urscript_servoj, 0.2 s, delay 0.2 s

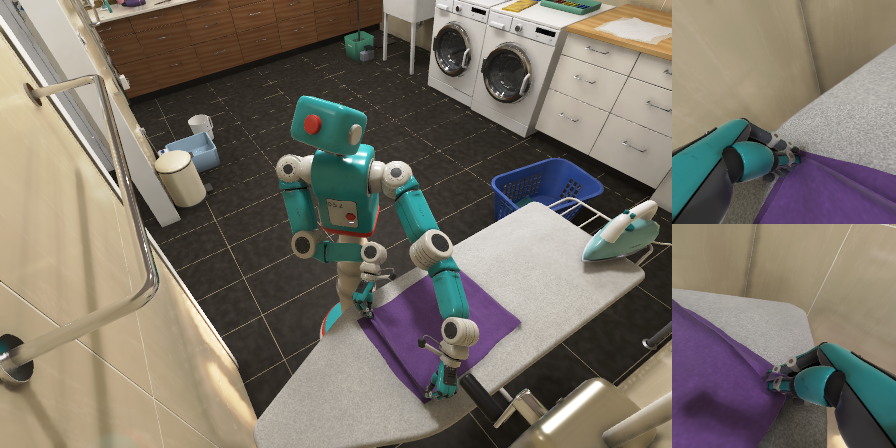R joints 45 -12 -79 87 162 99 -58, 336 132 903, 44 37 -82, 78 -61 15, 0, tips 9 28 83, 17 33 83, 2 33 85, -8 28 81, -17 30 72. L joints 70 36 -54 22 99 -43 -10, 503 298 901, 18 -45 -87, -95 -30 -4, 0, tips 10 -29 83, 14 -36 84, 2 -29 83, -8 -29 81, -18 -30 72. Torso joints 374. Camera 816 242 1771, -65 -24 -72, -25 96 -9
servoj([0.7874, -0.2095, -1.3773, 1.5161, 2.8288, 1.7332, -1.0093]) # right
rq_move(255) # right
set_thumb([0.009, 0.028, 0.083]) # right
set_index([0.017, 0.033, 0.083]) # right
set_middle([0.002, 0.033, 0.085]) # right
set_ring([-0.008, 0.028, 0.081]) # right
set_little([-0.017, 0.030, 0.072]) # right
servoj([1.2245, 0.6328, -0.9342, 0.3881, 1.7206, -0.7449, -0.1707]) # left
rq_move(255) # left
set_thumb([0.010, -0.029, 0.083]) # left
set_index([0.014, -0.036, 0.084]) # left
set_middle([0.002, -0.029, 0.083]) # left
set_ring([-0.008, -0.029, 0.081]) # left
set_little([-0.018, -0.030, 0.072]) # left
set_torso([0.374])

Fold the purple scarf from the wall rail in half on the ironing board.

servoj([0.7839, -0.1811, -1.3721, 1.5185, 2.8318, 1.7045, -1.0093]) # right
set_thumb([0.011, 0.042, 0.078]) # right
set_index([0.013, 0.024, 0.079]) # right
set_middle([0.003, 0.026, 0.081]) # right
set_ring([-0.008, 0.029, 0.080]) # right
set_little([-0.018, 0.030, 0.073]) # right
servoj([1.2531, 0.5526, -0.9111, 0.2478, 1.7340, -0.7215, -0.2580]) # left
rq_move(254) # left
set_thumb([0.011, -0.043, 0.078]) # left
set_index([0.013, -0.027, 0.081]) # left
set_middle([0.003, -0.026, 0.082]) # left
set_ring([-0.008, -0.030, 0.081]) # left
set_little([-0.017, -0.030, 0.072]) # left
